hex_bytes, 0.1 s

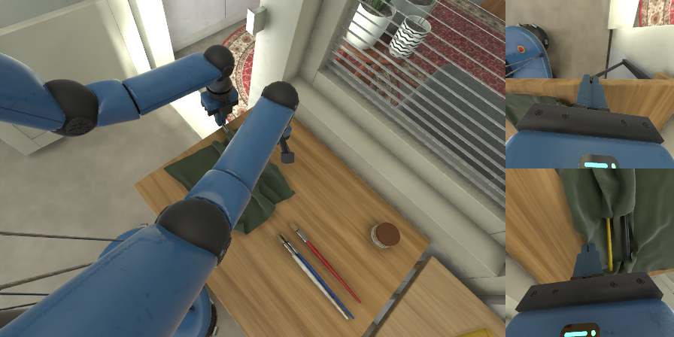R 92 622 349, 0 100 0, -84 0 -54, 2. L -39 660 483, 0 100 0, 85 0 52, 4. Base. Camera 679, 9 90 43, 100 -9 0

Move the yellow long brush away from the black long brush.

800800800800800800FED81F805800800800800FFF800800800
